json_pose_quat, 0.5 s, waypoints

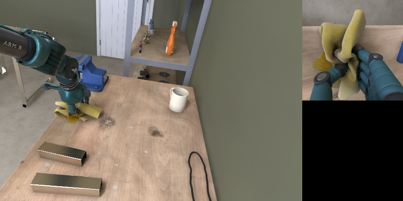R 662 -202 25, 35 1 -94, 94 3 35, 0, tips 0 -13 143, 35 -4 144, 12 3 148, -12 2 147, -35 -4 144. Camera 10 -494 552, 83 -1 -56, 7 -99 13
{"arm": {"position": [0.662, -0.202, 0.025], "rotation": [0.124, 0.686, 0.706, 0.124], "gripper": 0.000, "thumb": [0.000, -0.013, 0.143], "index": [0.035, -0.004, 0.144], "middle": [0.012, 0.003, 0.148], "ring": [-0.012, 0.002, 0.147], "little": [-0.035, -0.004, 0.144]}}

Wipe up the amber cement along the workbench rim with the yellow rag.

{"arm": {"position": [0.662, -0.203, 0.033], "rotation": [0.123, 0.687, 0.706, 0.123], "thumb": [0.000, -0.004, 0.140], "index": [0.035, -0.004, 0.145], "middle": [0.012, -0.005, 0.144], "ring": [-0.012, -0.005, 0.145], "little": [-0.035, -0.005, 0.145]}}
